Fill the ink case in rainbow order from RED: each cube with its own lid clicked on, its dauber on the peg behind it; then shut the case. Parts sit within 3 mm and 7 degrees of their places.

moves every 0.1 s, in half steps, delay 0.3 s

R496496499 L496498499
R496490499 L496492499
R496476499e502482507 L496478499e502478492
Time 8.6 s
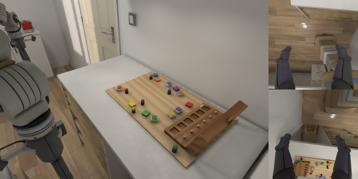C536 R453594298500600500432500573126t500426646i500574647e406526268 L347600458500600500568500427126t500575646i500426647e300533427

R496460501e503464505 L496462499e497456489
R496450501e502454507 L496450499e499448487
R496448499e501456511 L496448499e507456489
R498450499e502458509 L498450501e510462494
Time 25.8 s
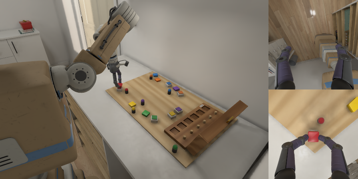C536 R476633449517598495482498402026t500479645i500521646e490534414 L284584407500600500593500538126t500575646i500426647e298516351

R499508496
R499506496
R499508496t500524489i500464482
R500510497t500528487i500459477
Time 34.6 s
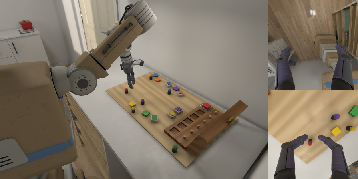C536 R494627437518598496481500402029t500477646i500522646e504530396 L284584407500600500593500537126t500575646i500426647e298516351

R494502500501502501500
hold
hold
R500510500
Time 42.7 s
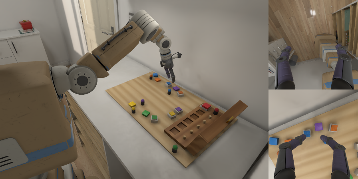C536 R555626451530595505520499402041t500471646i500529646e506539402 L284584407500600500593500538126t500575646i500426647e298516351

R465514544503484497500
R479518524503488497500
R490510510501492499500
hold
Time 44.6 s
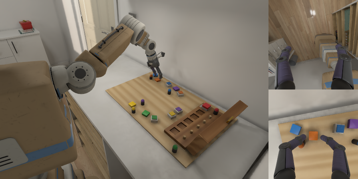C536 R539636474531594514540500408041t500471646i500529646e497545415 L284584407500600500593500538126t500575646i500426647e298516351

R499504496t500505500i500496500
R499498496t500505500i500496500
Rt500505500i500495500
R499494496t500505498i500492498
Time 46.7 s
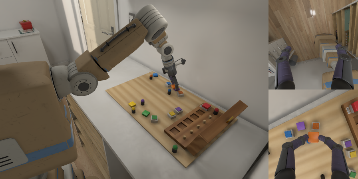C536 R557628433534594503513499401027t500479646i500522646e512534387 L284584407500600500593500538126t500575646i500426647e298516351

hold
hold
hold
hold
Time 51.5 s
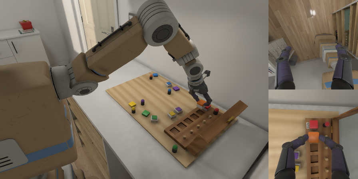C536 R580625392542589515554489417026t500479646i500522646e513527357 L284584407500600500593500538126t500575646i500426647e298517351

hold
hold
R500510500500502500500
R500522500
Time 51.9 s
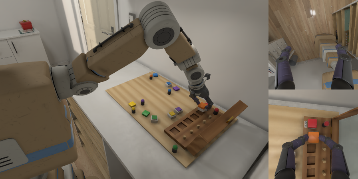C536 R580627391543589517557488419026t500480646i500523646e514528356 L284584407500600500593500538126t500575646i500426647e298517351

R499522499
R497516497
R493508499
R489502500499500501500
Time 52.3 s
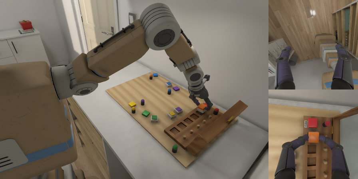C536 R580630391543589516556488418026t500480646i500523646e515529356 L284584407500600500593500538126t500575646i500426647e298516351

R494500497500500508500
R503504497503500517500
R508506497504500521500
R510506496504500518500t500509497i500487496
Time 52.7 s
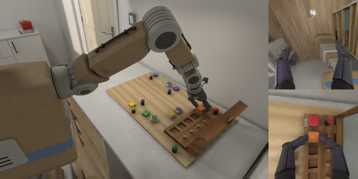C536 R579633392543589516556488418027t500480646i500523646e516530357 L284584407500600500593500538126t500575646i500426647e298516351

Rt500503499i500495499
R500498497500500503500t500499500i500501500
Rt500497500i500503500
Rt500496500i500504500
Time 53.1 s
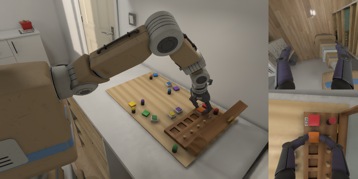C536 R580634391532593518557496418027t500480646i500523646e518534357 L284584407500600500593500538126t500575646i500426647e298516351

hold
Rt500496500i500501500
hold
R499494499
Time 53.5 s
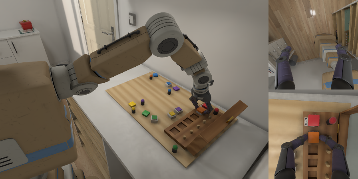C536 R580635391529594518557498418032t500477646i500525647e518535358 L284584407500600500593500538126t500575646i500426647e298517351

R499482499
R497468500
R489462511499500501500
R480464528500498503500t500504500i500496500
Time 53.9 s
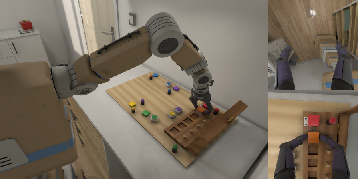C536 R580635391529594518557498418038t500473646i500527647e518534357 L284584407500600500593500538126t500575646i500426647e298517351

R468474550499496504500t500506499i500491498
R458484571499496504500t500503500i500496500e495492534
R450492585497496503500t500508498i500488497e496496544
R443494595499496504500t500500501i500500501e495498554
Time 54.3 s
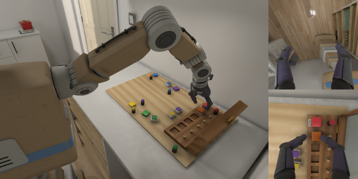C536 R578628394528594518558498418037t500473646i500526647e516530359 L284584407500600500593500538126t500575646i500426647e298517351

R440494598497496506500i500503501e493502561
R439496597497496506500t500496501
R440498598499496504500
R443498595499496504500i500501500
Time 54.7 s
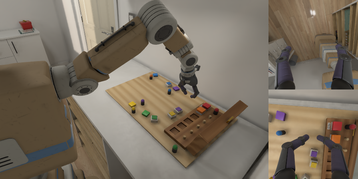C536 R568626413525595517560498420020t500480645i500517645e514528368 L284584407500600500593500538126t500575646i500426647e298516351

R443496595499496504500
R443496595499496504500
R439496599499494504500
R437496601499494504500
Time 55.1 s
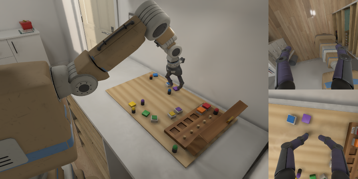C536 R555626434522597515562498422029t500477646i500523647e512530382 L284584407500600500593500538126t500575646i500426647e298516351

R437498601500496506500
R439500599500496506500
R447500588499494504500
R453502574499494504500
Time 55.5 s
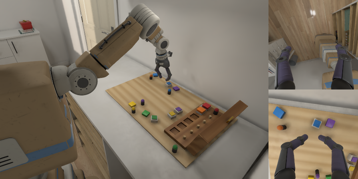C536 R543626456518597513565498424029t500477646i500522646e506534399 L284584407500600500593500538126t500575646i500426647e298516351

R466512548499496504500
R480518526
R492510511501498501500
R497500500
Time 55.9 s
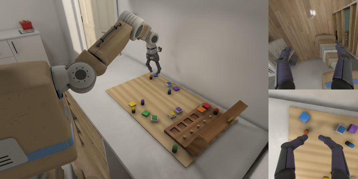C536 R531627475514598512567499426029t500477646i500522646e494542415 L284584407500600500593500537126t500575646i500426647e298516351

hold
hold
hold
hold
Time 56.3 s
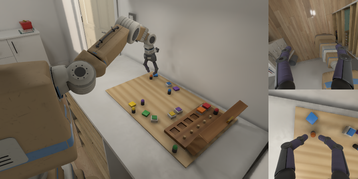C536 R529630480513598511568499427029t500477646i500522646e492546419 L284584407500600500593500537126t500575646i500426647e298516351

R500510497
R500524497
R500526497
R499522496t500505500i500495500
R499516496
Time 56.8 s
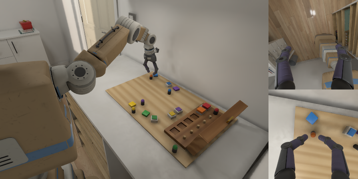C536 R529631480513598512568500427029t500477646i500522646e492547419 L284584407500600500593500538126t500575646i500426647e298516351

R499512496
Rt500505500i500495500
Ri500495500
Rt500505500i500495500
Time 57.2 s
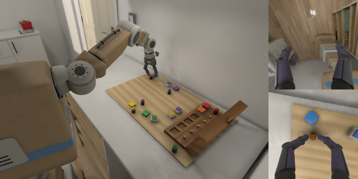C536 R529637480513598512568500427023t500480646i500519646e493550420 L284584407500600500593500537126t500575646i500426647e298516351

Rt500504498i500492497
Rt500510496i500484493
R499494496t500514493i500477489
R500480494501504501500i500479490
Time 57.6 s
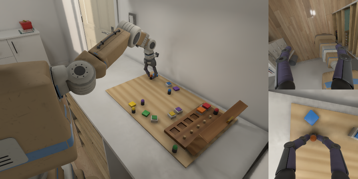C536 R529638480513598512568500427017t500483646i500517647e493551420 L284584407500600500593500538126t500575646i500426647e298516351

R503464489501508499500t500515494i500478491
R512454470501514499500i500478490
R525450449501520499500
R542456426500524500500
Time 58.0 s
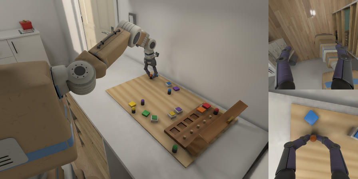C536 R529637480513598512567500426014t500485645i500515646e493550419 L284584407500600500593500538126t500575646i500426647e298516351

R553464409500526500500
R557476399500526500500
R557484396499528499500
R559490398497528500500
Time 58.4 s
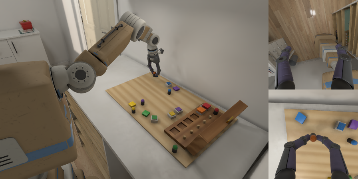C536 R533629472515598511559501419014t500485645i500515646e498541411 L284584407500600500593500537126t500575646i500426647e298516351

R557492402497526500500e535500445
R554492405497524500500
R550492409499524499500
R552492408499524499500
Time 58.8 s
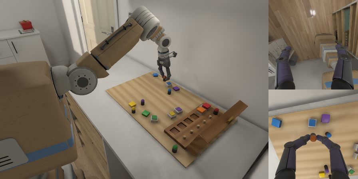C536 R547625449516598508539501408014t500485645i500515646e508536396 L284584407500600500593500538126t500575646i500426647e298516351

R557492399499526499500
R561494395500528500500
R561494395500528500500
R559494398497528500500
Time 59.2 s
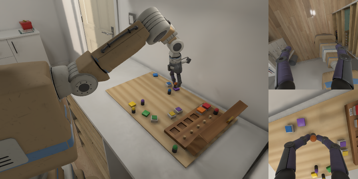C536 R559624429517598505522501402014t500485645i500515646e514535383 L284584407500600500593500538126t500575646i500426647e298516351

R559494398499528499500
R553496406499526499500
R549498413500524500500
R545504423500522500500
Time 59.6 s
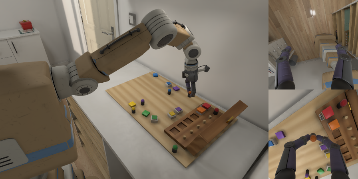C536 R572624407517599501501500400014t500485645i500515646e517535373 L284584407500600500593500538126t500575646i500426647e298516351

R539508432499522499500
R529514447499520499500
R518518467499518499500
R508512483
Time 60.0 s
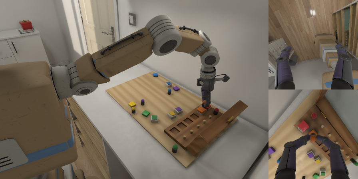C536 R583624389517599498483501401014t500485645i500515646e520539368 L284584407500600500593500538126t500575646i500426647e298517351

hold
hold
hold
R500504497500502500500
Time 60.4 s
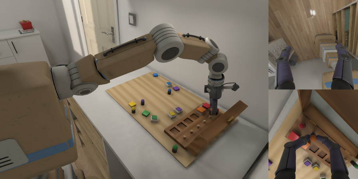C536 R588628381517599495471500404014t500485645i500515646e522544367 L284584407500600500593500538126t500575646i500426647e298517351

R501514499
R500518500
R497516500
R497514497
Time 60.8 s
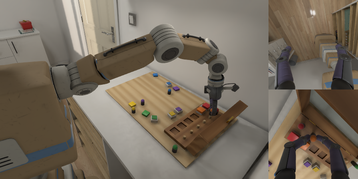C536 R588629381517598495470500404014t500485645i500515646e522544368 L284584407500600500593500538126t500575646i500426647e298517351

R497512497
R499510499
R500506497t500511496i500483493
Rt500504499i500494498
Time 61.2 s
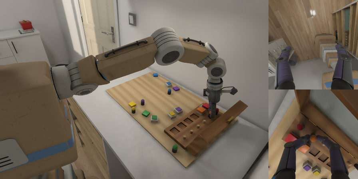C536 R588633381517598495471500404014t500485645i500515646e523546368 L284584407500600500593500538126t500575646i500426647e298517351

R497498497t500499500i500501500
Rt500497500i500503500
Rt500495500i500505500
Rt500495500i500505500
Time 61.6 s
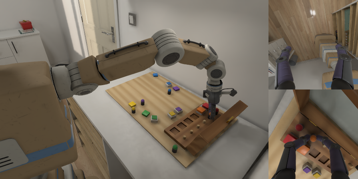C536 R589635381517598495470500404014t500484646i500515646e523548368 L284584407500600500593500538126t500575646i500426647e298517351

hold
hold
R499494499
R499480499
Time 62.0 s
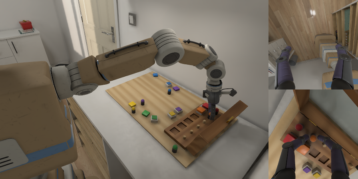C536 R588635381517598495470500404025t500479646i500521646e523547368 L284584407500600500593500538126t500575646i500426647e298517351

R499466496
R494460497500508500500
R489460500500520500500
R468468510501536501500
R444476517501548501500t500494500i500506500e491478492
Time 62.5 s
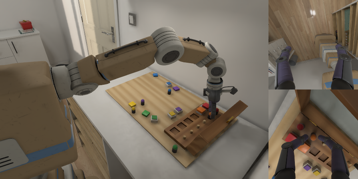C536 R588631381517598495471500404028t500478646i500522647e523545368 L284584407500600500593500538126t500575646i500426647e298517351

R415488526500558500500t500493500i500507500e493480479
R393494532500568500500
R386496536499572501500e490480490
R381498538500574503500e487476504
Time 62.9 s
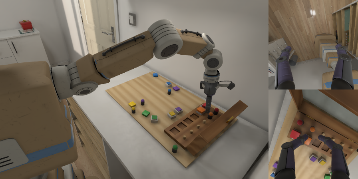C536 R582625383515599491448500414030t500476646i500523647e521540367 L284584407500600500593500538126t500575646i500426647e298517351

R380502539500574503500e486476511
R381502538500572503500e487478516
R380502536500572503500e492488514
R377502536500574503500e494492514
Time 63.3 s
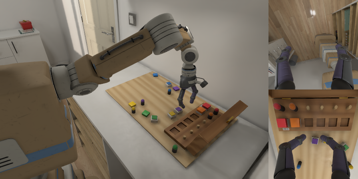C536 R558624391509598485413501451041t500471646i500529647e518535363 L284584407500600500593500538126t500575646i500426647e298517351

R383504536503572503500e500502514
R384504538503572503500e500502517
R380504536501574504500e504510518
R384504535501572504500
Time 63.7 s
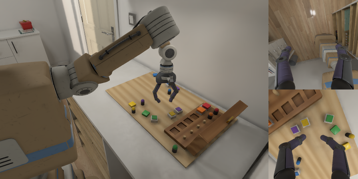C536 R533625400501598482400501503042t500471646i500529647e516531366 L284584407500600500593500538126t500575646i500426647e298517351

R400508530501566504500
R418512523500560503500
R446514515500546503500
R472516506500534503500
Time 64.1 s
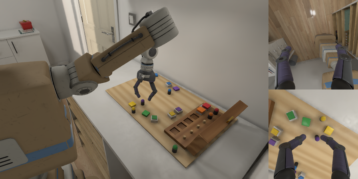C536 R508626408492599486415501553042t500471646i500529647e517533369 L284584407500600500593500538126t500575646i500426647e298516351

R490508499500518503500
R496500499501506501500
hold
hold
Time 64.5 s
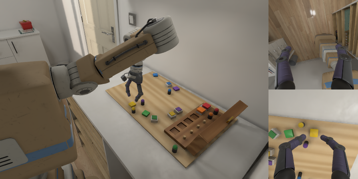C536 R496630412487599489439501579042t500471646i500529647e520539371 L284584407500600500593500537126t500575646i500426647e298516351

R500516497
R501536499
R500540497
R500532497t500505500i500495500
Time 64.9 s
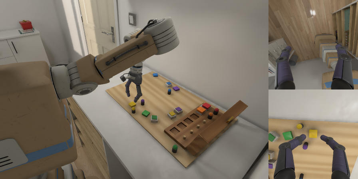C536 R496630412486598490441500581042t500471646i500529647e520539371 L284584407500600500593500538126t500575646i500426647e298516351

R500522497
R499514499t500505500i500495500
R497506497t500505500i500495500
Rt500505500i500495500
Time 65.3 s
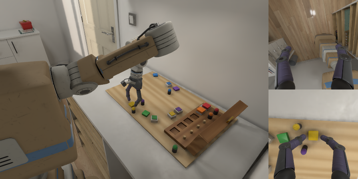C536 R496638412486598489441500581040t500472646i500528647e521543374 L284584407500600500593500538126t500575646i500426647e298516351

R500498497t500501500i500498500
R500496497t500505498i500491497
R501480496t500511496i500482494
R506462494t500517493i500475490
